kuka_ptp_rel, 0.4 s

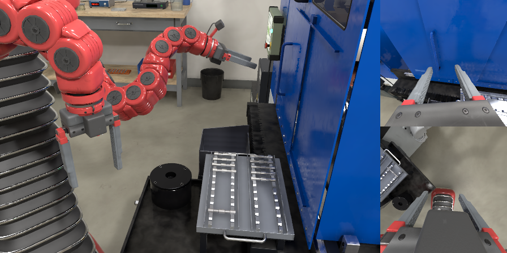R joints 32 37 -34 6 22 -40 45, 592 37 462, 0 0 -100, 0 -100 0, 80. L joints 71 9 -29 35 149 31 -46, 365 707 478, 50 79 -37, 85 -53 0, 58. Torso joints 683. Camera 1121 -153 856, -68 54 -49, 62 78 0

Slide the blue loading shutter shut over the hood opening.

R: PTP_REL {A1 -0.11, A2 0.06, A3 0.07, A4 -0.08, A5 0.13, A6 0.07, A7 -0.07}
L: PTP_REL {A1 -0.06, A2 -0.07, A3 -0.53, A4 0.08, A5 -0.45, A6 -0.20, A7 -0.98}
L: GRIP(60.6)
